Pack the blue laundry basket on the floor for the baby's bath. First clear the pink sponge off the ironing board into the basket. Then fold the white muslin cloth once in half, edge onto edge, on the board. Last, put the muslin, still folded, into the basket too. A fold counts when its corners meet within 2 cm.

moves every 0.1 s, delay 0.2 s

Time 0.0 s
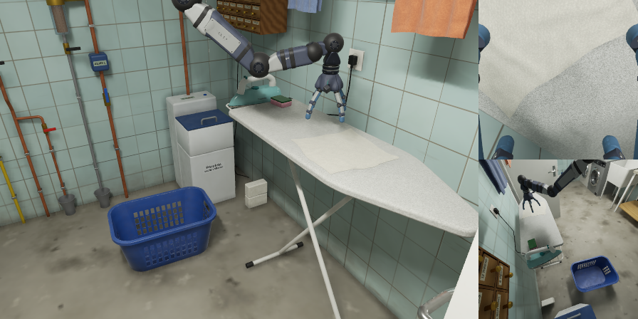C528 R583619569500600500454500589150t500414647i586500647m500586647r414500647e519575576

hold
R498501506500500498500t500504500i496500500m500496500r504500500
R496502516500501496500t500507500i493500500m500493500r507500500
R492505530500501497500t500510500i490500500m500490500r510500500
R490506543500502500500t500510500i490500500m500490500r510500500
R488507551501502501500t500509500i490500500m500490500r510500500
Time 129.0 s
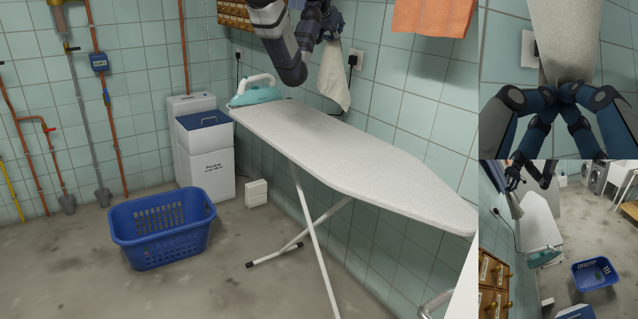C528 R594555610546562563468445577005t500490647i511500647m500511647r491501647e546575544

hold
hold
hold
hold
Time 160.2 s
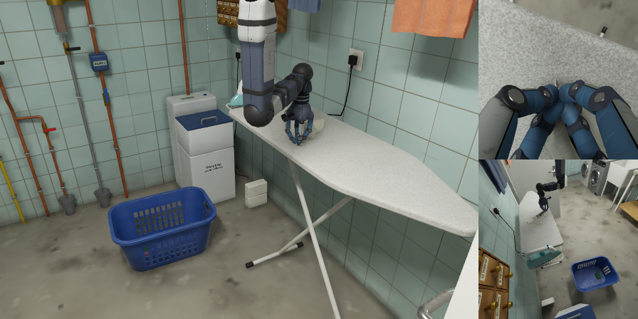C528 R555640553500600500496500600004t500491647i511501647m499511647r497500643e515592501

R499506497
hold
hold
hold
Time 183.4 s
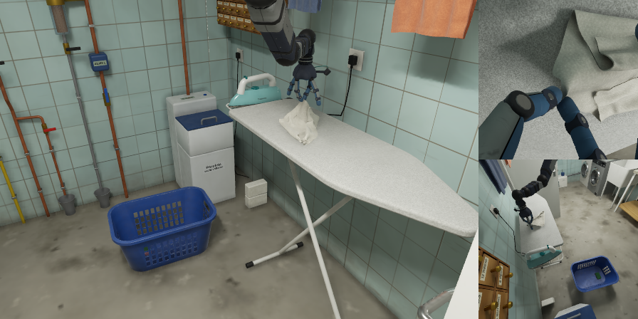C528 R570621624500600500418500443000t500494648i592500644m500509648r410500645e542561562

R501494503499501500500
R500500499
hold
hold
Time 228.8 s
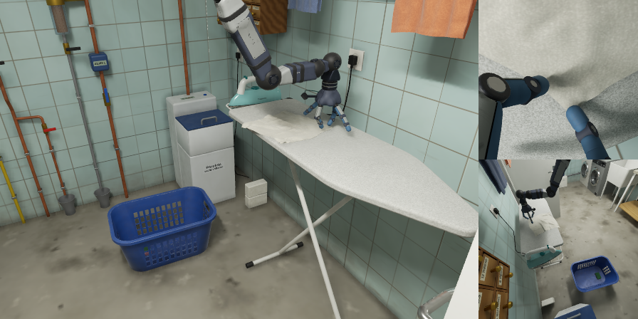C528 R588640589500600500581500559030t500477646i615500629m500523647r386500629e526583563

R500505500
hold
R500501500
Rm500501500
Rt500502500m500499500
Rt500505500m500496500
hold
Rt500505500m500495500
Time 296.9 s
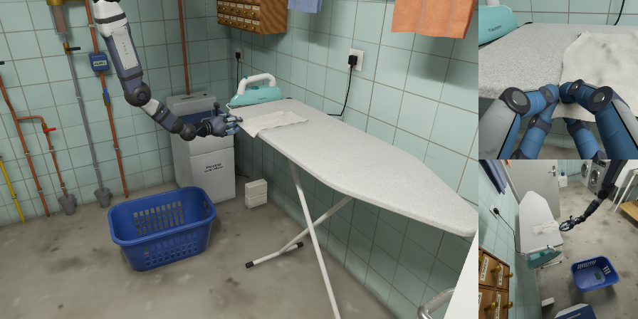C528 R498645614581507559538570440005t500491649i511500649m499512649r491500648e411591551

Rt500508496i489500495m501490495r510499497
Rt500513493i482500491m501484491r515499489
Rt500517491i476500486m501479486r520499484
Rt500517491i475500486m501477486r522499484
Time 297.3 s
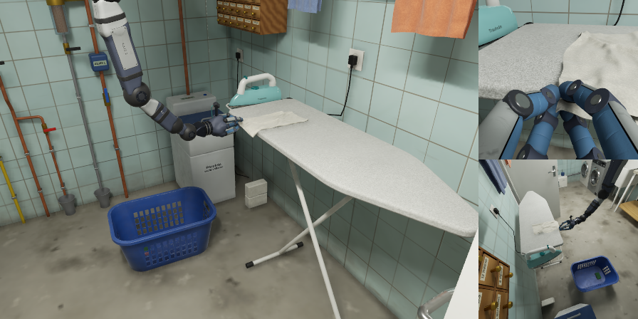C528 R498645614581507559538570440001t500493649i511500650m499510650r493501651e411592551

Rr521499486
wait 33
Rt500513492i479500487m501481488r518499488
R500501500t500498497i495500494m501496494r503499494
Rt500482499i514499497m501515497r483498498
R499501500t500474500i522499498m501522499r475498499
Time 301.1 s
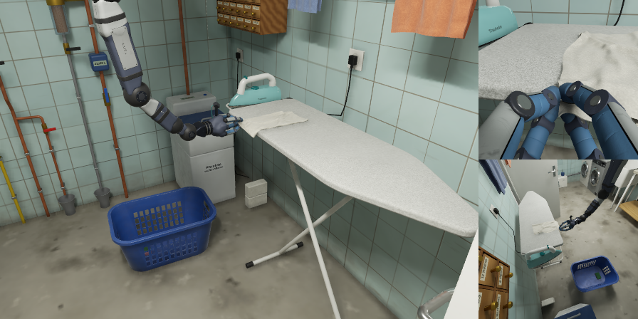C528 R498645614581507559538570440001t500493648i511501649m499511648r492502648e411591551

R499502500t500478499i524500499m501523499
Rt500488499i514500500m501514500r486500500
R500502500m500505500
hold
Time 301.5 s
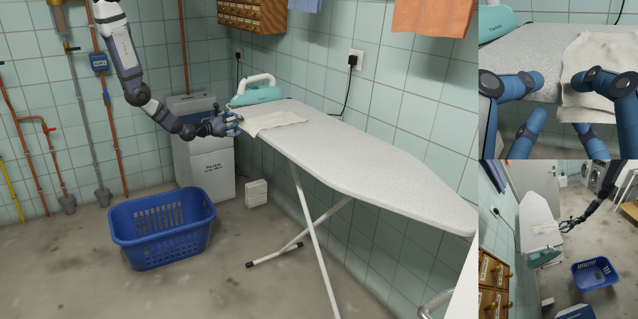C528 R498646614581507559538570440048t500468646i532500646m500532646r469500647e411591551

R500501500
R500501500
R500502500
R500502500
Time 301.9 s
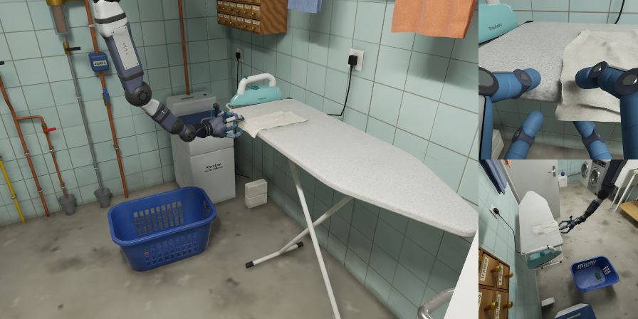C528 R498646614581507559538570440050t500467646i533500646m500533647r467500647e412591551

R500501500
hold
R499502499
hold
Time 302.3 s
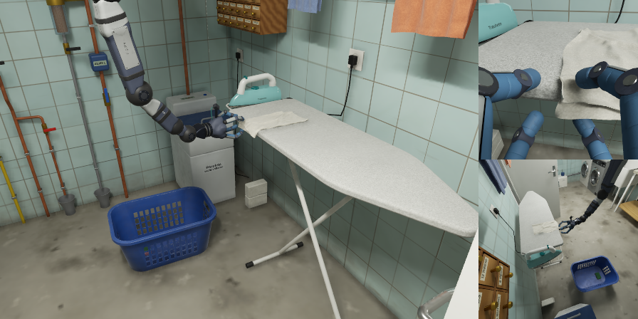C528 R498647614581507559538570440050t500467646i533500646m500533647r467500647e412591552

R500501500
hold
hold
hold
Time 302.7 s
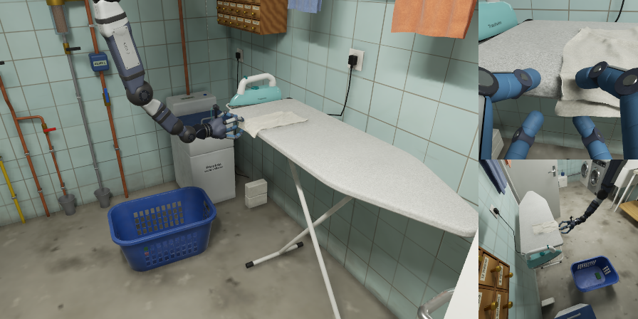C528 R498647614581507559538570440050t500467646i533500646m500533647r467500647e413591552

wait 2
R493502493t500496500i504500500m500504500r495500500
R489503486500501500500t500493500i508500500m500508500r492500500
R494503478500504500500t500493500
R505501475501506500500
R511502472501508500500r498500500
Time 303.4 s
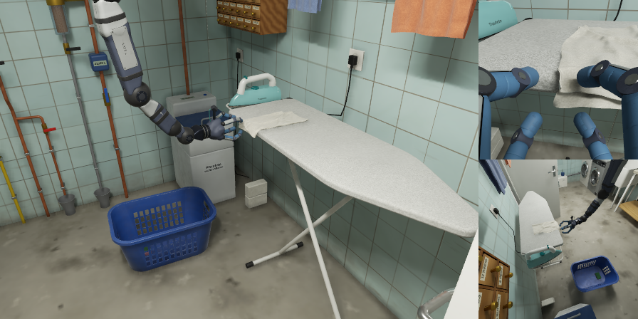C528 R495648610581507558537570439060t500462646i538500646m500538647r462500647e409592549

R514502473501508500500
R515501482500506500500
R515500491499504500500
R513500500
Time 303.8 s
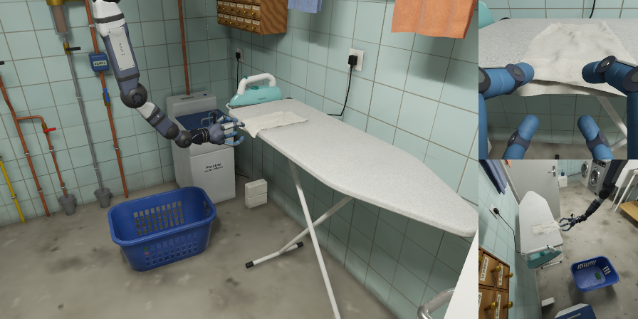C528 R500649599587507549530571436066t500459646i541500646m500541647r459500647e410592548

R513500504
R513500506
R512500507
R507500504
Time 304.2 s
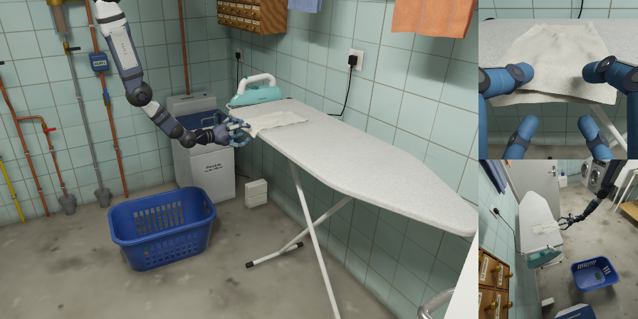C528 R505649599588507547529571435066t500459646i541500646m500541647r459500647e415591551

R502500502
R500501500
hold
hold
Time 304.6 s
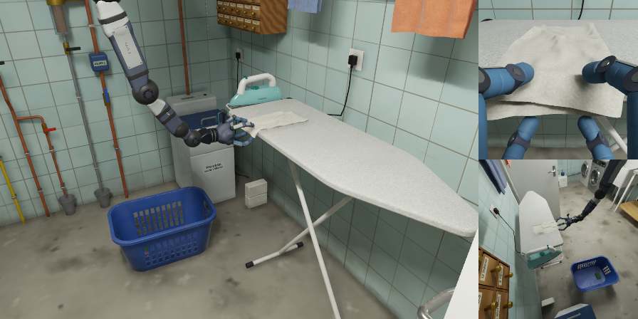C528 R508649600588507547529570435066t500459646i541500646m500541647r459500647e418590552

R500499500t500501500i499500500m500498500r502500500
R500497500t500504500i496500500m500495500r505500500
hold
R499498500t500504500i496500500m500495500r505500500
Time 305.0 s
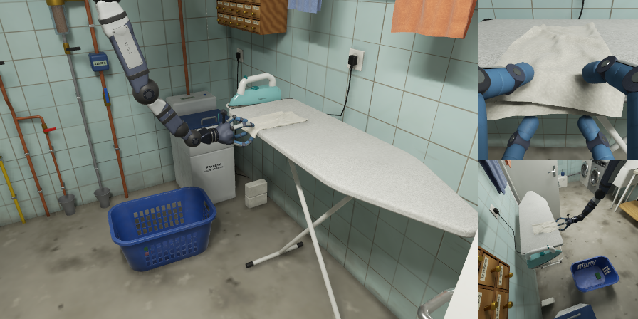C528 R508649600588507547529571435066t500459646i541500646m500541647r460500647e418590553

R500497500t500504500i496500500m500495500r505500500
R500497499t500504500i496500500m500495500r505500500
R500497500t500504500i496500500m500495500r505500500
R500497500t500504500i496500500m500495500r505500500
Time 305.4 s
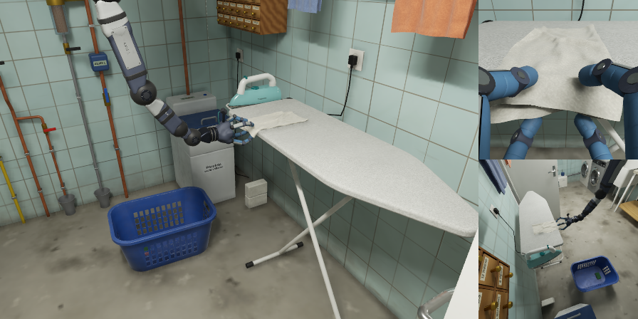C528 R508648600588507547529571435053t500465646i535500646m500534647r466500647e415591551

R500498500t500504500i496500500m500495500r505500500
R500498500t500504500i496500500m500495500r505500500
R499498500t500504500i496500500m500495500r505500500
R500497500t500504500i496500500m500495500r505500500
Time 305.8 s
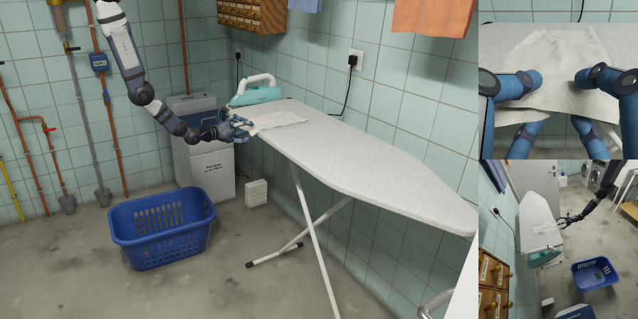C528 R508647600588507547529571435042t500470646i531500646m500528647r472500647e414591551

R500497500t500504500i496500500m500495500r505500500
R500497500t500504500i496500500m500495500r505500500
R500498500t500504500i496500500m500495500r505500500
R501497500t500504500i496500500m500495500r505500500
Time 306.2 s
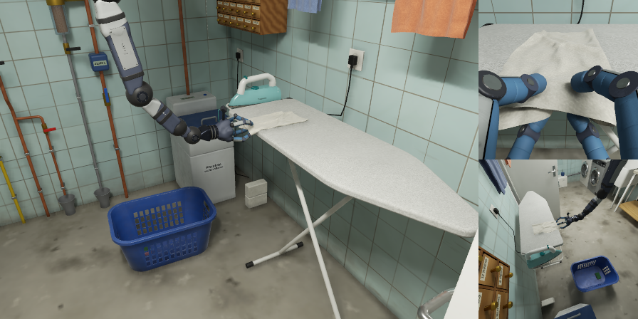C528 R508645600588507547529571435032t500475646i526500646m500523647r478500647e412591550

R500497500t500504501i496500501m500495500r505500500
R500498500t500504501i496500501m500494500r506500500
R501498501t500505500i495500500m500494500r506500500
R501497501t500506500i494500500m500494500r506500500
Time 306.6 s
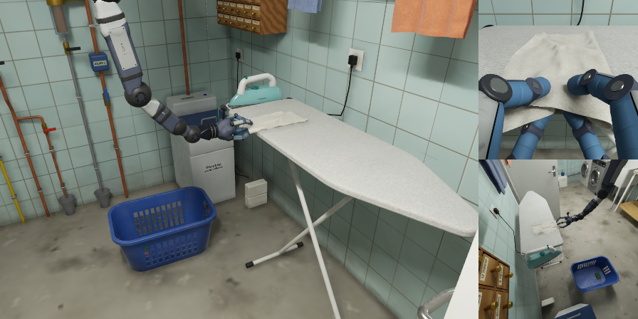C528 R508644600588507547529571435021t500480647i522500647m500517647r483500647e411591549

R501496501t500506499i494500499m500494499r506500499
R501496501t500506499i494500499m500493499r506500499
Rt500506500i494500500m500494500r506500500
Ri495500500m500494500r506500500
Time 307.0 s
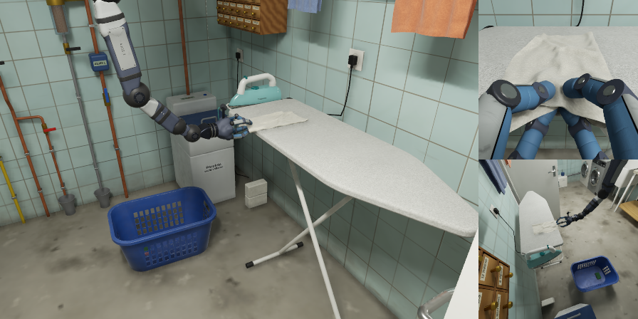C528 R508643600588507547529571435008t500487647i516500647m500511647r489500647e410592549

Rt500506499i494500500m500493499r505500499
Rt500503499i493501499m500490501r502500498
Rt500503498i492501499
Rt500505498i495502497m500492498r506499497
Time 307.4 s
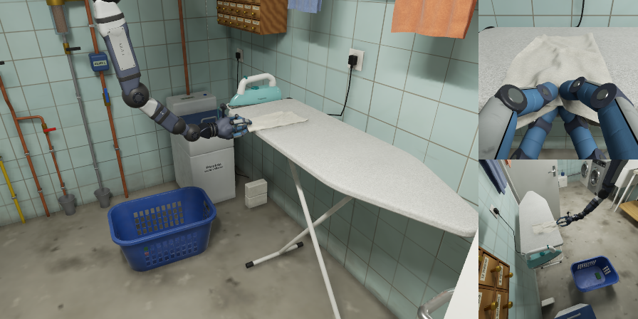C528 R508643600588507547529571435004t500488648i513499648m499509649r491501649e410592548

R504499502t500510495i487503492m500488490r514500493
Rt500515492i480503488m500481485r522500489
Rt500518490i475503485m500476481r526500485
Ri476502486m500475482
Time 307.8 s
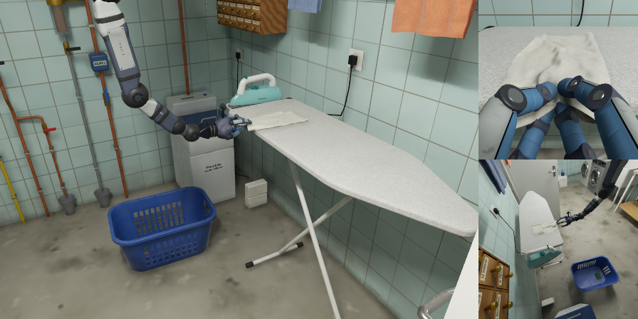C528 R507643600588508547528570435001t500488649i514497649m500504651r489500649e410592548

Rm500475483
hold
R502497501
R500494500
R498491499
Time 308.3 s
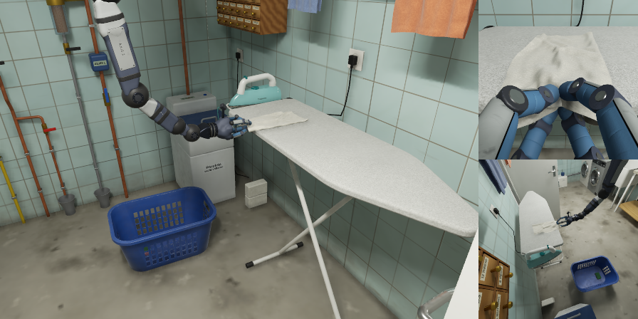C528 R508643600588507547528571435000t500491647i512500648m500507650r490502648e410592548

R495491497499500502500
R497486498498500504500
R498480499496500508500
R499475500494500511500
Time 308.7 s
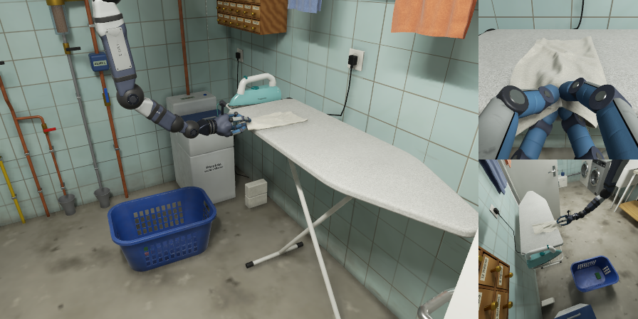C528 R507638599588510547527570434000t500491647i512500648m500507650r490502648e404592545

R499473500493500512500
R500473500493500513500
R500473500493500513500
R501473500493500513500
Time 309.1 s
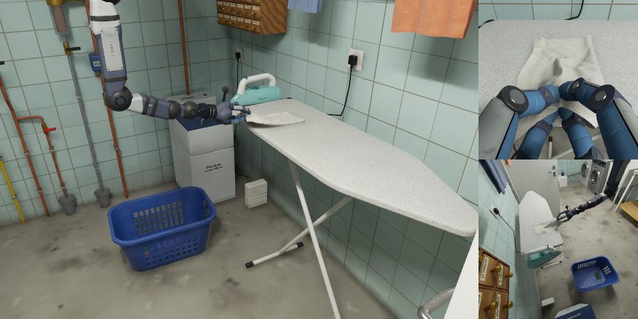C528 R506628599584530545514567428000t500491647i512500648m500507650r490502648e396592541

R500474500493500513500
R500479500495500510500
R500489500497500506500
hold
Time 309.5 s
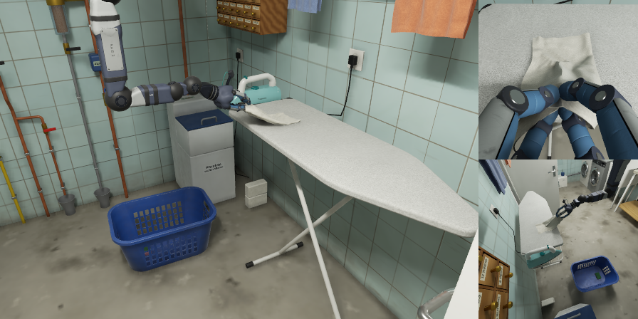C528 R506618599578548541503562422000t500491647i512500648m500507650r490502648e398592542

R500500500
hold
hold
hold
hold
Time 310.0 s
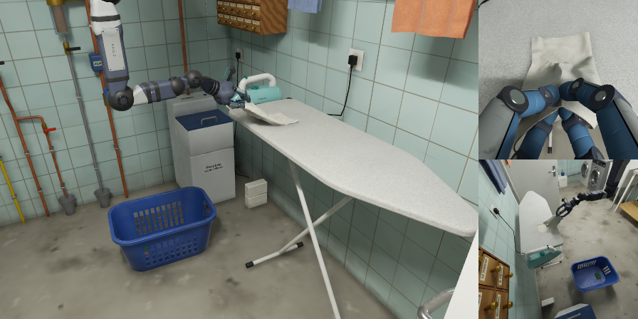C528 R506617599577550541502561421000t500491647i512500648m500507650r490502648e399592543

hold
R503487502498500503500
R507474504497500507500
R510467505496501508500
R509469503495501508500
R508469504495500509500
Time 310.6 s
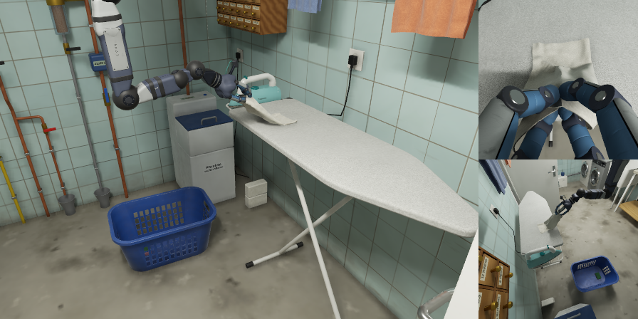C528 R508610600573556539498559419000t500491647i512499648m500507650r490502648e403592545

R509469504496500509500
R508469504496500509500
R507469503496500508500
R507471502496500507500
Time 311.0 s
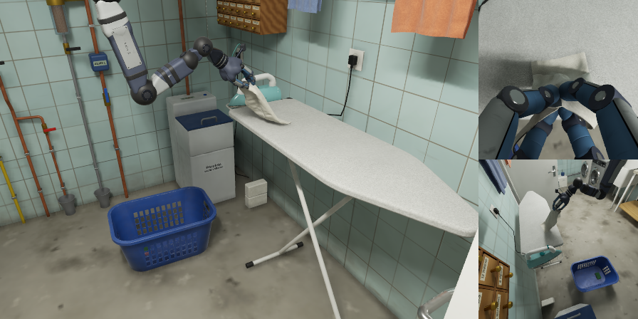C528 R511597601566567535491553416000t500491647i512499648m500507650r490502648e417591552

R506473502496500506500
R504474503497500506500
R504475502497500505500
R503475502498500504500
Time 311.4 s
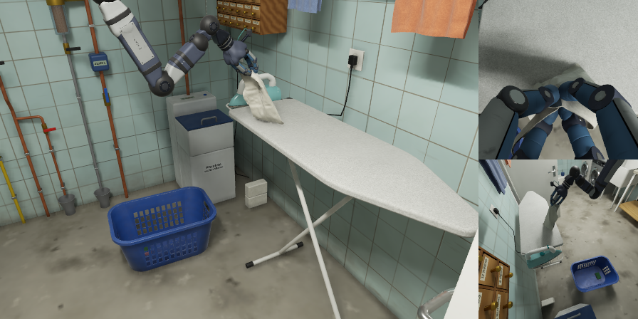C528 R513584602558575531486547413000t500491647i512499648m500507650r490502648e434584561

R503475501
R503475502500500500500
R503477501501500498500
R501486501
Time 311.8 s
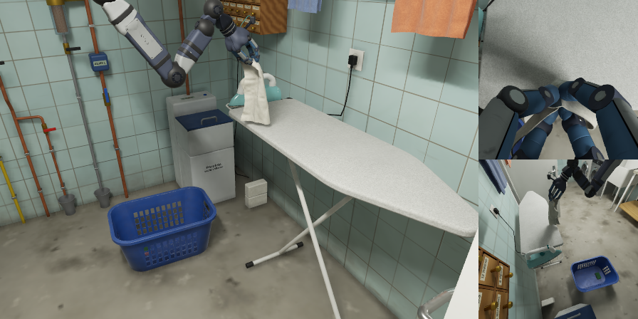C528 R515573603556577529484545412000t500491647i512499648m500507650r490502648e443578566

R500495500
hold
hold
hold
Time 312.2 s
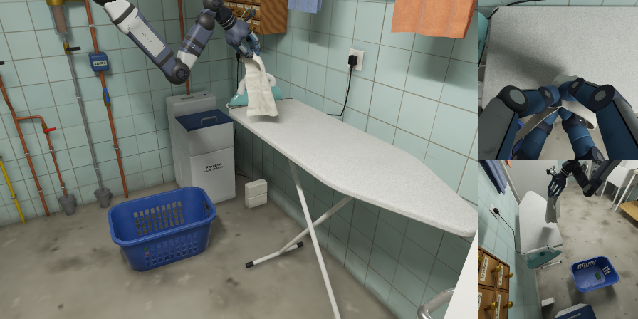C528 R515570603557576530485546412000t500491647i512499648m500507650r490502648e445577567

hold
hold
hold
hold
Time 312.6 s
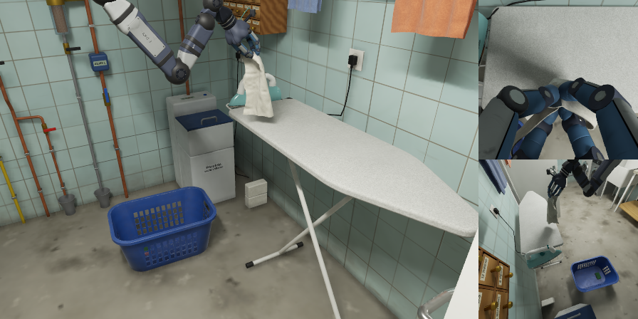C528 R515570603557576530485546412000t500491647i512499648m500507650r490502648e445577567

hold
hold
hold
hold
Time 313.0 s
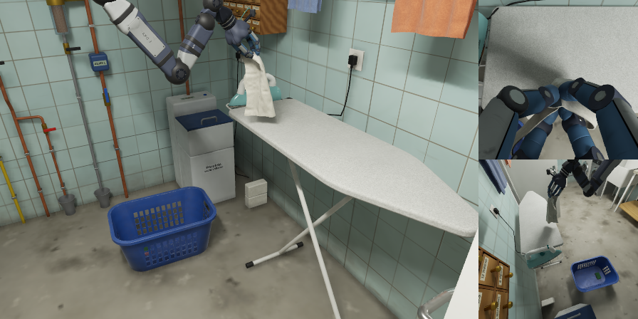C528 R515570603557576530485546412000t500491647i512499648m500507650r490502648e445577567

hold
hold
hold
hold
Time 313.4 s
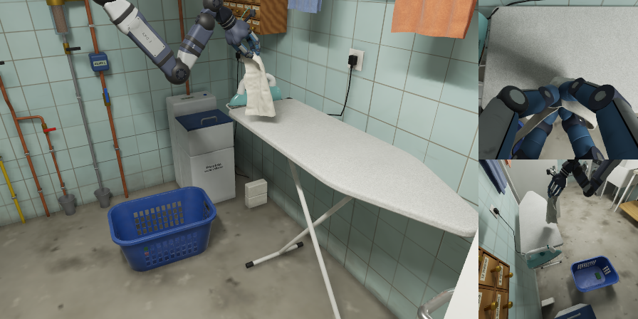C528 R515570603557576530485546412000t500491647i512499648m500507650r490502648e445577567

hold
hold
hold
hold
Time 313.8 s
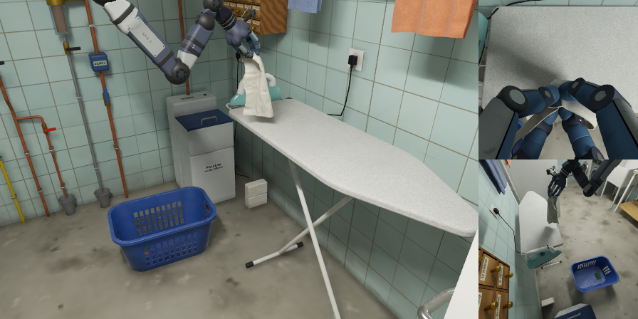C528 R515570603557576530485546412000t500491647i512499648m500507650r490502648e445577567

hold
hold
hold
hold
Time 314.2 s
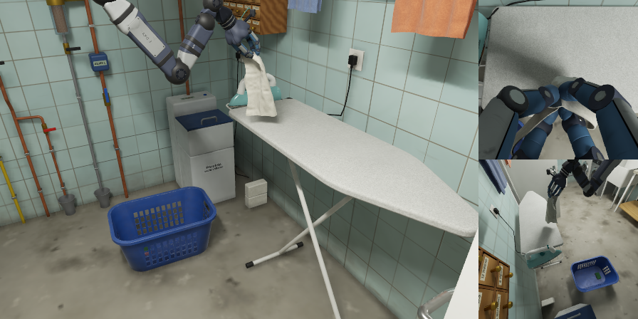C528 R515570603557576530485546412000t500491647i512499648m500507650r490502648e445577567

hold
hold
hold
hold
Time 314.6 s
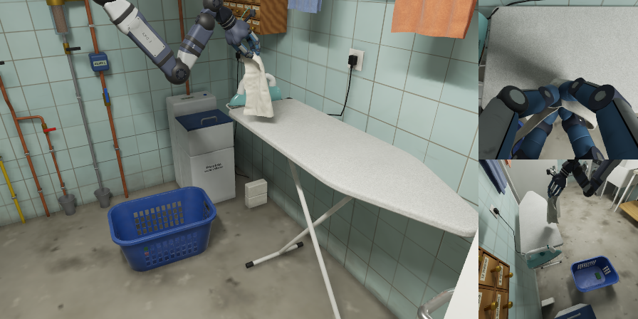C528 R515570603557576530485546412000t500491647i512499648m500507650r490502648e445577567

hold
hold
hold
hold
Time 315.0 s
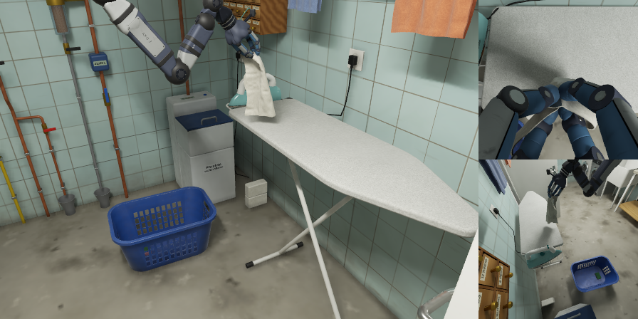C528 R515570603557576530485546412000t500491647i512499648m500507650r490502648e445577567

hold
hold
hold
hold
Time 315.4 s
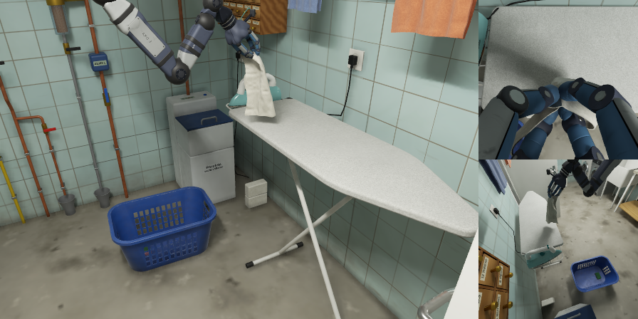C528 R515570603557576530485546412000t500491647i512499648m500507650r490502648e445577567

hold
hold
hold
hold
B500502500
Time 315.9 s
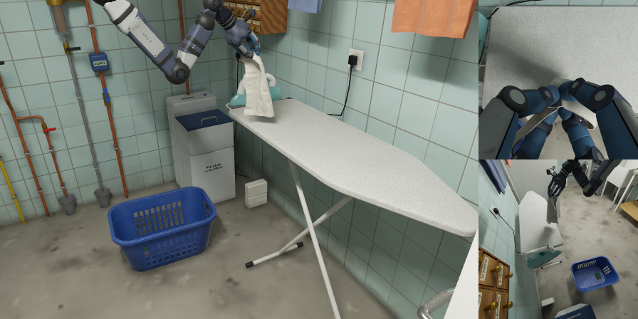C528 R515570603557576530485546412000t500491647i512499648m500507650r490502648e445577567

B499507500
B498515500
B496524500
R500500501 B494532500
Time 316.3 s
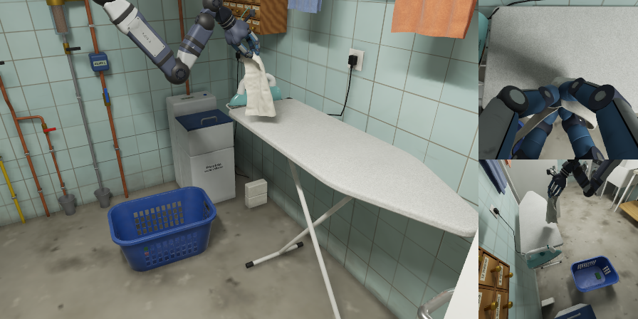C528 R514570604557576530485546412000t500491647i512499648m500507650r490502648e443577569

B493539500
B492546500
B491552501
B490557501
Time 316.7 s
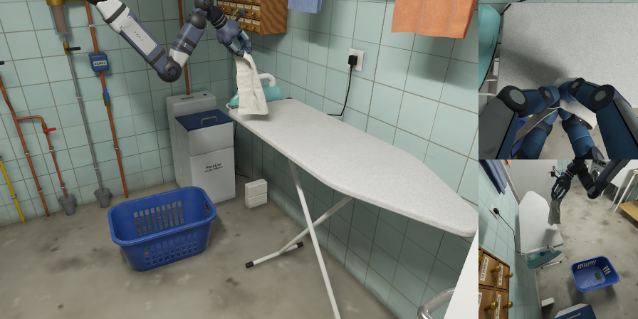C528 R503570614557576530485546412000t500491647i512499648m500507650r490502648e431577580

B490561500
B489565500
B489568500
B488571501
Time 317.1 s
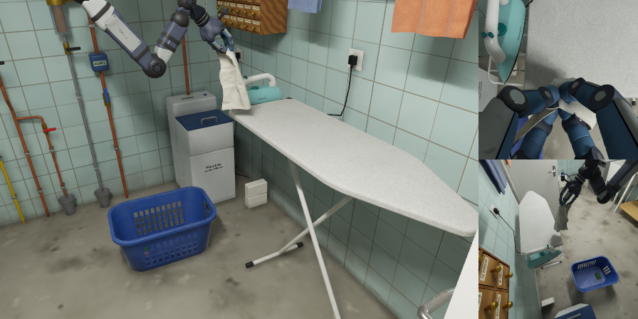C528 R486570629557576530485546412000t500491647i512499648m500507650r490502648e417577593

B488571501
B488571500
B488570500
B488568500
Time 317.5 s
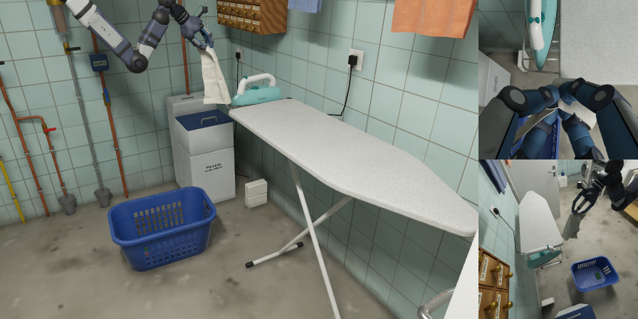C528 R464570650557576530485546412000t500491647i512499648m500507650r490502648e394577613

B489564501
B490561501
B491556500
B491551500
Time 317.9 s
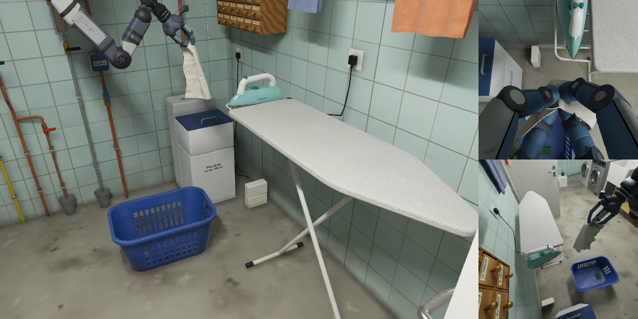C528 R442570670557576530485546412000t500491647i512499648m500507650r490502648e372577633

B492544500
B493537500
B495530500
B497523500
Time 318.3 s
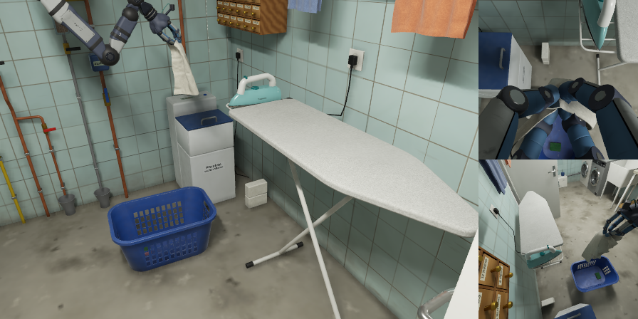C528 R423570686557576530485546412000t500491647i512499648m500507650r490502648e352577650

B498515500
hold
hold
hold
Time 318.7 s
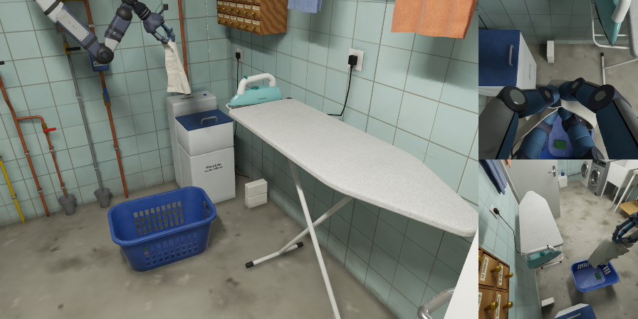C528 R417570692557576530485546412000t500491647i512499648m500507650r490502648e347577655

hold
hold
hold
hold
